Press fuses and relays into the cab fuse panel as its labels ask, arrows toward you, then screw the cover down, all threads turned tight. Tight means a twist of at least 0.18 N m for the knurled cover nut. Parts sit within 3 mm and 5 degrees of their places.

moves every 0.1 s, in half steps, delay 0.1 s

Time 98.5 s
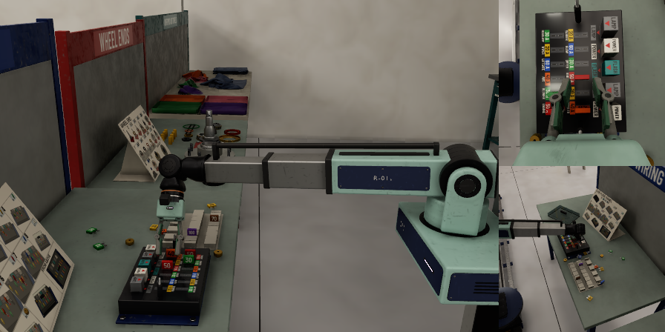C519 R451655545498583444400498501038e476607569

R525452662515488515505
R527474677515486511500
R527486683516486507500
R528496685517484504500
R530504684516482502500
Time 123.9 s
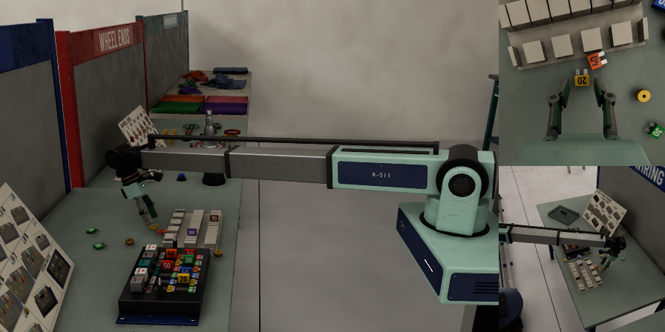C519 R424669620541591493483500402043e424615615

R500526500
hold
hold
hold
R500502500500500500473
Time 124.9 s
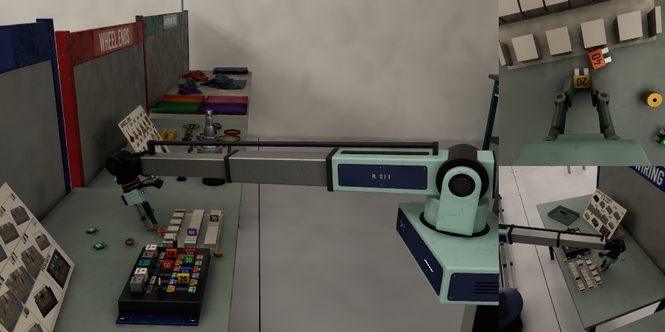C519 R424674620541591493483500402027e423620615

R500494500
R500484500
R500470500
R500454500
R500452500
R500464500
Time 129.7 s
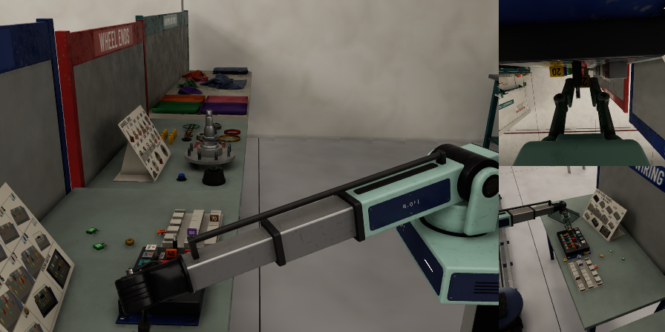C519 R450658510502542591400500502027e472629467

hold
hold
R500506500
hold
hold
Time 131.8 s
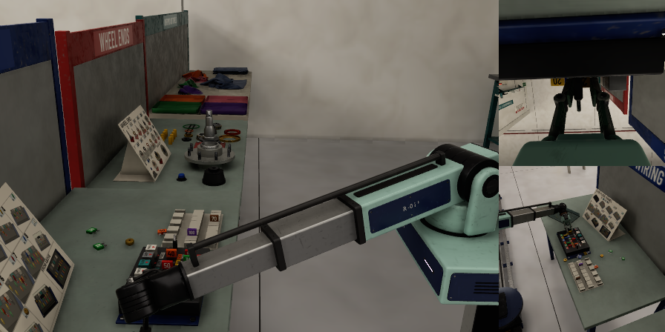C519 R450663510502542591400500502027e472633467

hold
R500500500
hold
R500496500
R500480500
R496458506498502501500
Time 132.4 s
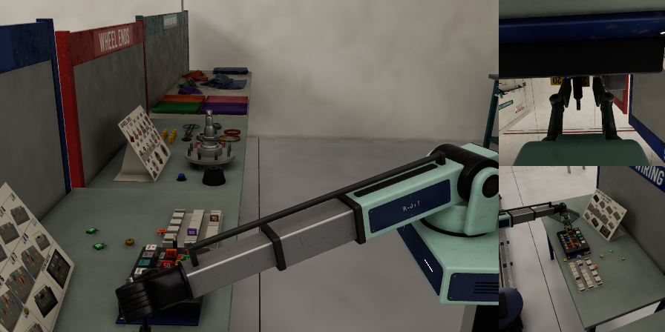C519 R450662510502542591400500502038e472632467

R475434534483508507500
R449422566469516515500
R421434602454524521500
R404456624444530523505
R394478636440534522500
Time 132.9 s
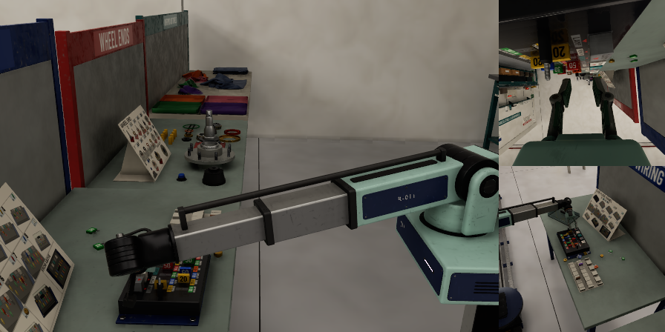C519 R442650520506557582401494512038e465617477

R390494642440534522500
R388506643443534523500
R388514643443534523500
R387522641443534525500
R387526641443534525500
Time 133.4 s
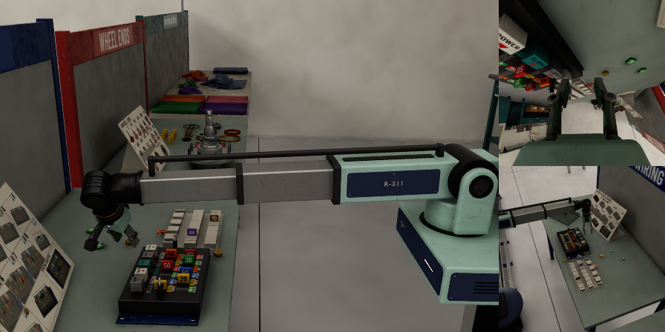C519 R420650548511586550408489538043e441601516

R389534640445534525500
R390542638447534524500
R396550631451534522500
R406558618456530518500
R428562592465524514500
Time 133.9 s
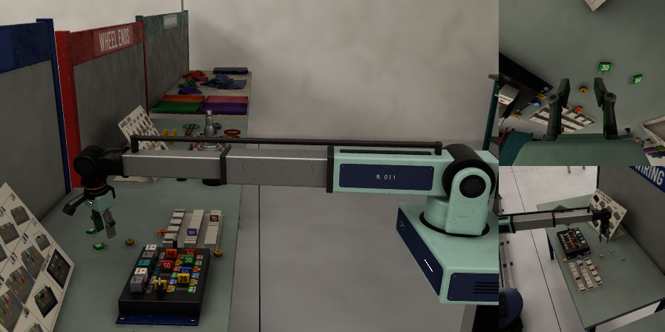C519 R398658575504599514422494562043e422600558

R448562564475518508500
R471544536
R486526519
hold
hold
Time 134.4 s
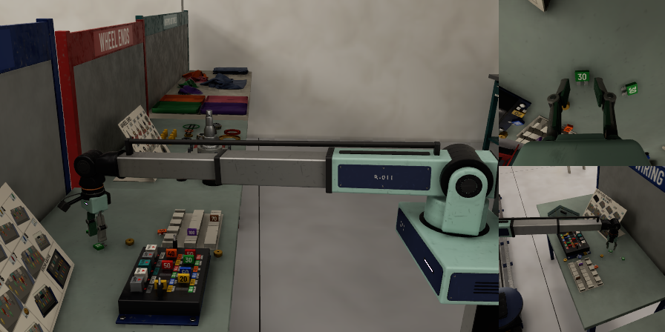C519 R390667585500600500428500570043e414608579

hold
hold
R500512500
R502526499
R500538500
R500540500
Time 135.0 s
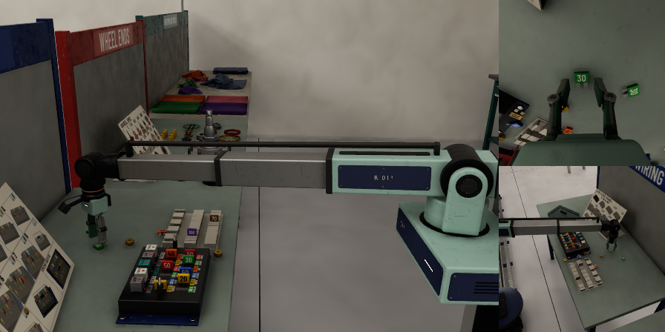C519 R390670585500600500428500570043e414610579

R500534500
R500526500
hold
hold
hold
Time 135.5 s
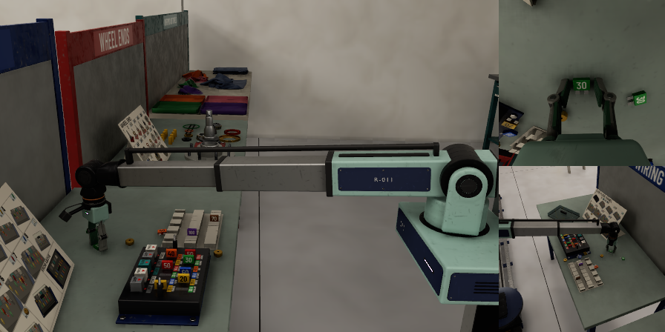C519 R390675585500600500428500570043e414615579

R500500500498500501473
hold
hold
hold
hold
hold
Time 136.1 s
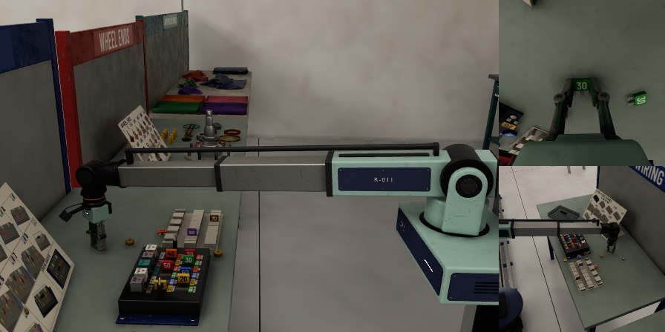C519 R390675585500600500428500570028e414616580

R500496500
R500486500
R500470500
R500454500
R500454500
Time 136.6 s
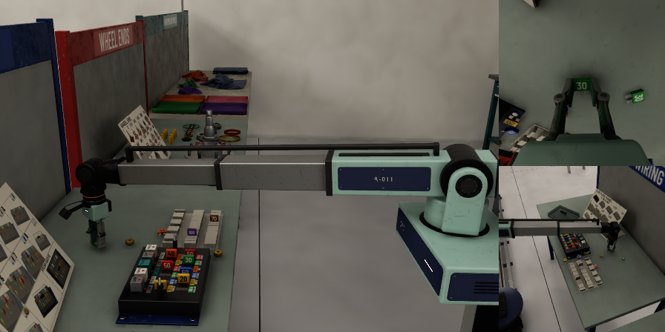C519 R390673585500600500428500570027e414614580

R500466500
hold
hold
hold
hold
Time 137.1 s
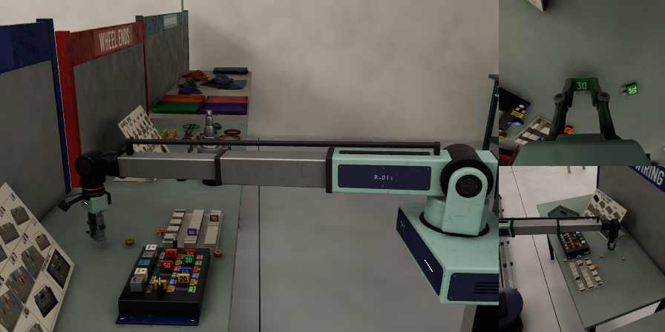C519 R390667585500600500428500570027e414608580

R528484489501492502500
R558474478502482504500
R601482463502472504500
R627508457501466502500
R613536460499470498500
R583552470500476496500
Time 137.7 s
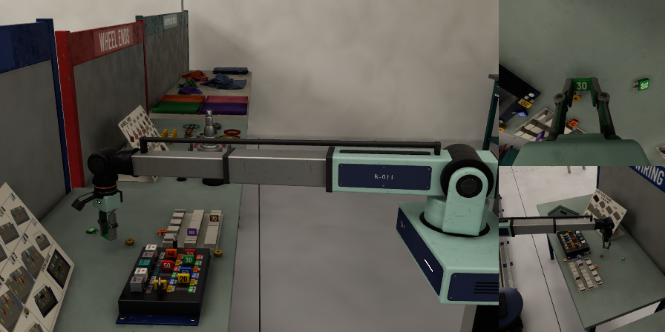C519 R402665581498600500420498560027e428606575

R545550484
R520544492
R507532497499498498500
R502520499
R500512500
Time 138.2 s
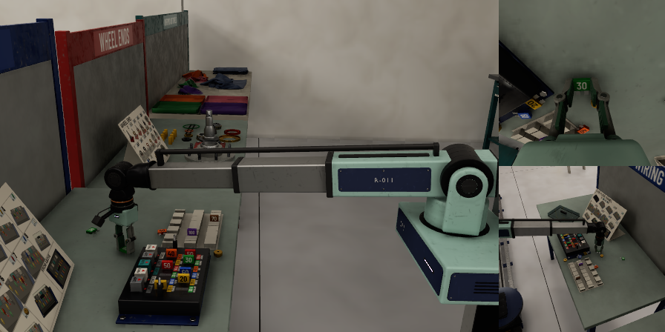C519 R413674577500600500414500552027e437614571

hold
hold
hold
hold
R500500500500500500514
R500500500500500500511
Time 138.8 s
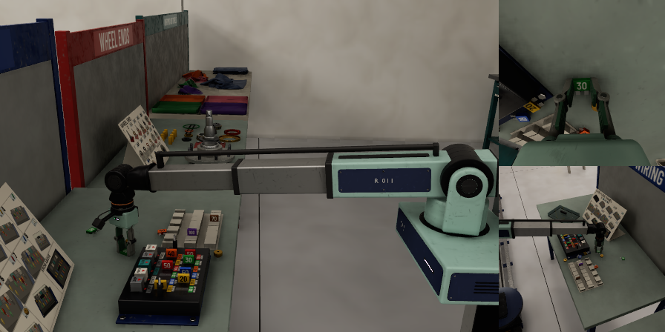C519 R413675577500600500414500552027e437615572

hold
hold
R500490500
R500470500
R499452498519498488500
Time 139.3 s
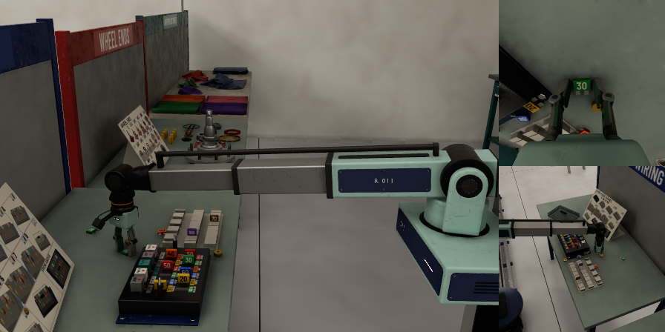C519 R413675577500600500414500552039e437615572

R498438496550494469500
R494444492584492446500
R494460490608496432500
R491478489614502434504
R491498489601504446500
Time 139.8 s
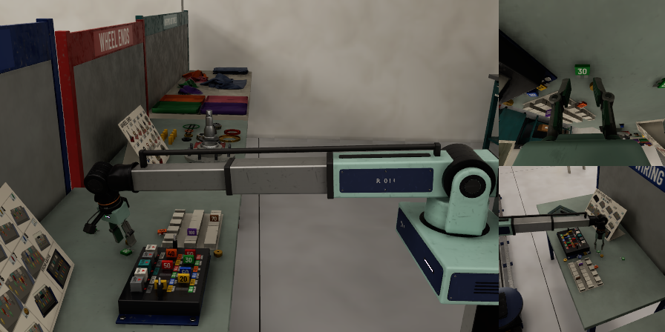C519 R413666577521592534413502549039e425611554

R494508490574504463500
R497510493543504478500
hold
R499502498
hold
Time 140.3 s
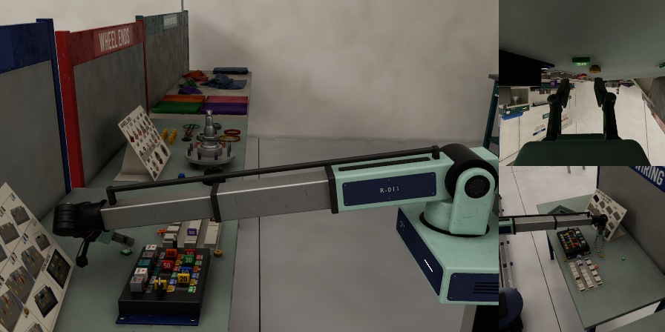C519 R412666575542559569415500552043e413629535

hold
hold
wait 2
R500514500
R500526500
R500538500
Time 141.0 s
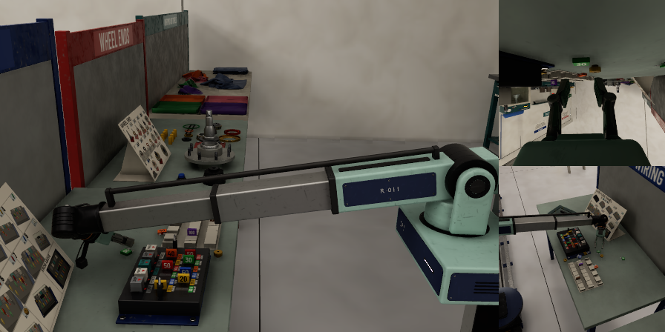C519 R412667575543558570415500552043e412630534

R497540499
R499534498
R500526500
R500516500
hold
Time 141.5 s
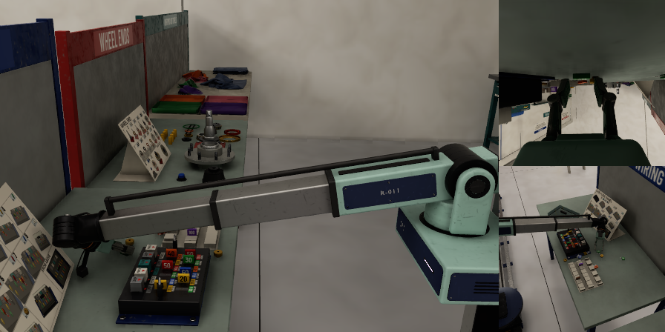C519 R412674575543557570415500552043e412636534

hold
R500500500500500500473
hold
hold
hold
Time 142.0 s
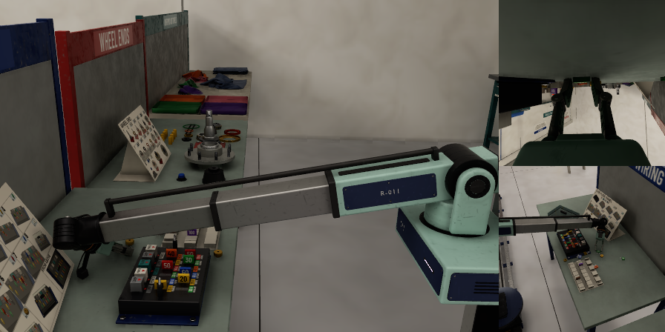C519 R412674575543558570415500552028e412637534

R500498500
R500490500
R500480500
R500462500
R500450500
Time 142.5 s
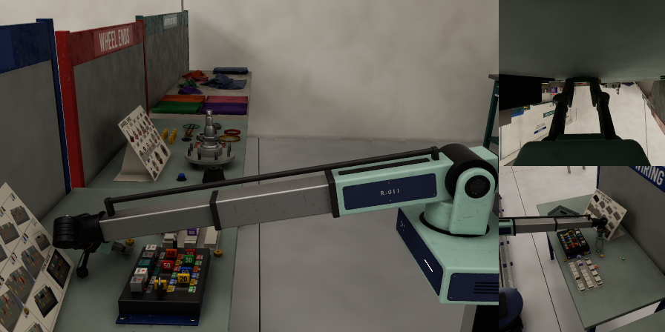C519 R412673575543558570415500552027e412636534

R500458500
hold
hold
hold
hold
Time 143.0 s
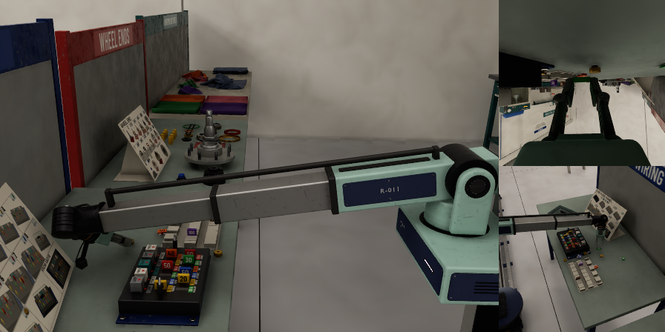C519 R412667575543558570415500552027e412630534

hold
R511468485509512522500
R526440468518526549500
R545422445527546582500
R559426428533560603500
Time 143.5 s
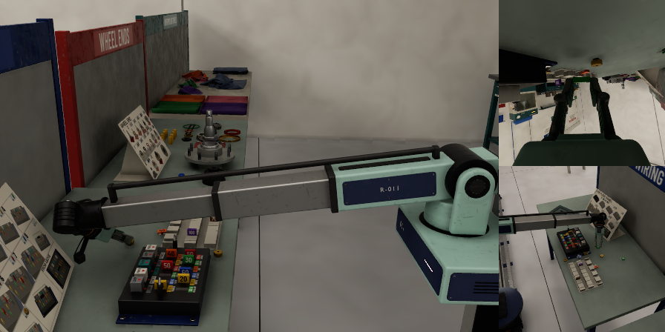C519 R414661572540560570420485558027e414625533

R566440419534574616500
R571452410532582621500
R573460410527588623500
R573468410522592623500
R575478409515596621500
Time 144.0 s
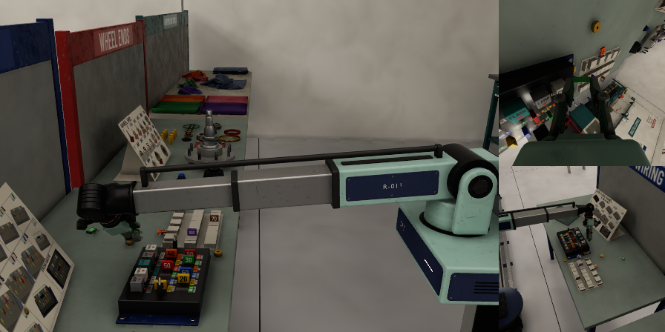C519 R427650556523570568492432573027e436609519

R574484407511600621500
R574492407505602617500
R574500407501604614500
R571516410496602606500
R567528416493596594500
